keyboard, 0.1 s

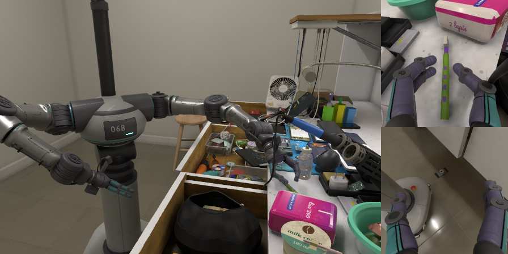R -204 423 685, 64 62 46, 65 -10 -76, 83, tips 0 -50 96, 8 49 97, -8 49 97. L 253 343 596, 29 43 -86, -94 27 -19, 18, tips 0 15 96, 8 -14 97, -8 -14 97. Camera 1137, 0 32 95, 100 0 0

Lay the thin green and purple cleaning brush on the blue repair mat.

L> d1 f3 s3
